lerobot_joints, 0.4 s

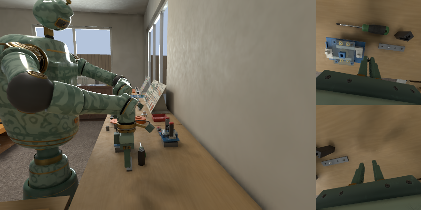R joints 70 61 -86 110 98 -91 -105, 415 -302 872, 0 0 -100, 5 -100 0, 24. L joints 75 5 -90 93 102 -108 120, 387 -48 894, 1 -1 -100, -5 -100 1, 8. Torso joints 353. Base. Camera 455 -958 1216, 11 97 -20, 99 -11 1
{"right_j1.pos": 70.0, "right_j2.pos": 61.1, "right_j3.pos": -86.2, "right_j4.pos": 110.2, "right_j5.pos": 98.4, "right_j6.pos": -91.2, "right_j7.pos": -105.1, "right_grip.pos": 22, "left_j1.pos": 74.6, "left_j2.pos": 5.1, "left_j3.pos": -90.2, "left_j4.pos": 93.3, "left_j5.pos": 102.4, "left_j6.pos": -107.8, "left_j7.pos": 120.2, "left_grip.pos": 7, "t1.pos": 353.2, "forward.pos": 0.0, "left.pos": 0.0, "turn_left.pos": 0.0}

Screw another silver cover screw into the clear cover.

{"right_j1.pos": 70.0, "right_j2.pos": 61.1, "right_j3.pos": -86.2, "right_j4.pos": 110.2, "right_j5.pos": 98.4, "right_j6.pos": -91.3, "right_j7.pos": -105.0, "right_grip.pos": 22, "left_j1.pos": 78.1, "left_j2.pos": 17.1, "left_j3.pos": -94.4, "left_j4.pos": 109.9, "left_j5.pos": 103.7, "left_j6.pos": -105.1, "left_j7.pos": 150.7, "left_grip.pos": 0, "t1.pos": 353.2, "forward.pos": 0.1, "left.pos": 0.0, "turn_left.pos": 0.0}
